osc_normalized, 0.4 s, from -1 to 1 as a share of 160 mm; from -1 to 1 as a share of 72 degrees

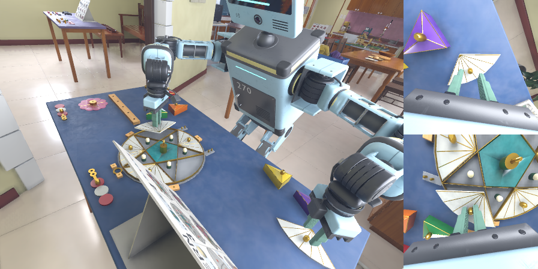R 585 -83 57, 0 -1 -100, 83 56 -1, 13. L 483 521 46, 0 0 -100, 71 70 0, 34. Base. Camera 910 498 495, -58 -57 -58, -76 63 14

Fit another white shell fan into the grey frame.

[0.011, 0.020, -0.070, 0.003, 0.000, -0.026, 1.00, 0.000, 0.002, 0.000, 0.000, 0.000, 0.000, 0.39, 0.000, 0.000, 0.000]
